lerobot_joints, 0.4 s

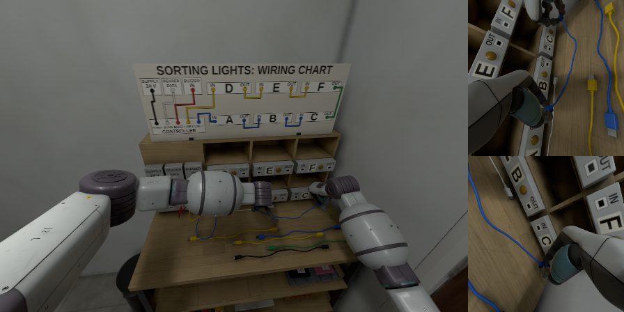R joints 40 30 -9 90 21 -69 -26, 805 -441 75, 19 -44 -88, 91 41 -1, 1, tips 22 44 153, 24 74 155, 8 56 79. L joints 91 16 -101 89 32 -63 42, 768 -108 79, 32 35 -88, -74 67 0, 1, tips 22 -44 153, 24 -75 156, 9 -56 79. Torso joints 540. Base. Head 0 29. Camera 157 0 695, 88 0 -48, 0 -100 0
{"right_j1.pos": 39.9, "right_j2.pos": 30.1, "right_j3.pos": -8.5, "right_j4.pos": 89.8, "right_j5.pos": 21.1, "right_j6.pos": -68.6, "right_j7.pos": -26.1, "right_grip.pos": 1, "right_thumb_x.pos": 21.8, "right_thumb_y.pos": 43.6, "right_thumb_z.pos": 152.9, "right_index_x.pos": 24.0, "right_index_y.pos": 73.9, "right_index_z.pos": 154.7, "right_middle_x.pos": 8.5, "right_middle_y.pos": 55.6, "right_middle_z.pos": 78.5, "left_j1.pos": 91.5, "left_j2.pos": 16.1, "left_j3.pos": -100.9, "left_j4.pos": 89.4, "left_j5.pos": 31.6, "left_j6.pos": -63.2, "left_j7.pos": 41.6, "left_grip.pos": 1, "left_thumb_x.pos": 22.5, "left_thumb_y.pos": -43.8, "left_thumb_z.pos": 153.2, "left_index_x.pos": 23.7, "left_index_y.pos": -74.5, "left_index_z.pos": 155.5, "left_middle_x.pos": 8.9, "left_middle_y.pos": -55.9, "left_middle_z.pos": 78.6, "t1.pos": 539.7, "forward.pos": 0.0, "left.pos": 0.0, "turn_left.pos": 0.0, "pan.pos": -0.1, "tilt.pos": 28.7}

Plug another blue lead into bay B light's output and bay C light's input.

{"right_j1.pos": 39.9, "right_j2.pos": 32.2, "right_j3.pos": -8.3, "right_j4.pos": 90.7, "right_j5.pos": 27.8, "right_j6.pos": -68.1, "right_j7.pos": -31.7, "right_grip.pos": 0, "right_thumb_x.pos": 23.7, "right_thumb_y.pos": 53.7, "right_thumb_z.pos": 149.9, "right_index_x.pos": 25.9, "right_index_y.pos": 62.9, "right_index_z.pos": 151.7, "right_middle_x.pos": 8.4, "right_middle_y.pos": 55.3, "right_middle_z.pos": 78.8, "left_j1.pos": 93.7, "left_j2.pos": 17.8, "left_j3.pos": -102.1, "left_j4.pos": 90.0, "left_j5.pos": 36.0, "left_j6.pos": -52.9, "left_j7.pos": 31.2, "left_grip.pos": 0, "left_thumb_x.pos": 23.5, "left_thumb_y.pos": -58.8, "left_thumb_z.pos": 148.1, "left_index_x.pos": 27.0, "left_index_y.pos": -57.6, "left_index_z.pos": 150.1, "left_middle_x.pos": 8.9, "left_middle_y.pos": -55.9, "left_middle_z.pos": 78.7, "t1.pos": 539.6, "forward.pos": 0.0, "left.pos": 0.0, "turn_left.pos": 0.0, "pan.pos": -0.1, "tilt.pos": 28.7}
